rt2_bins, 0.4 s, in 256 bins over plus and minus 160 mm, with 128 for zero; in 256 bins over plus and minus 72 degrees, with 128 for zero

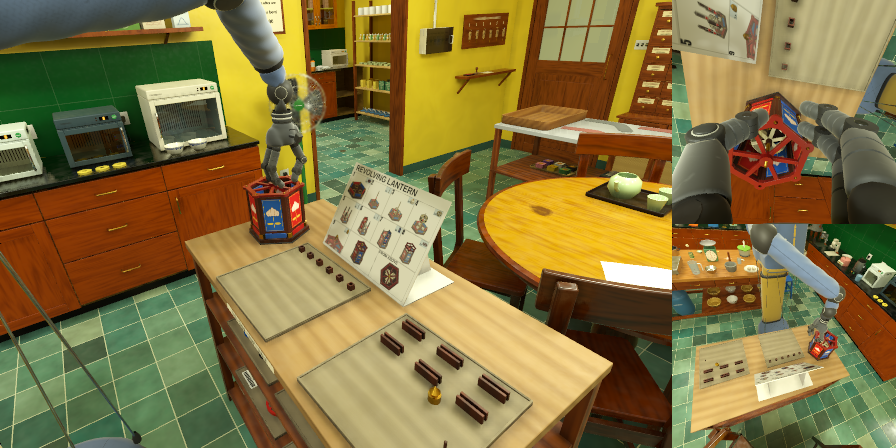R 876 -40 250, -4 0 -100, -100 -7 4, 39, tips 0 -32 176, 15 30 178, -15 30 178. Base. Camera 306 -1089 679, 52 72 -45, 80 -60 -5

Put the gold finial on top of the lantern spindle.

0 115 40 107 128 128 123 191 128 127 128 128 129 127 128 129 128 128 128 128
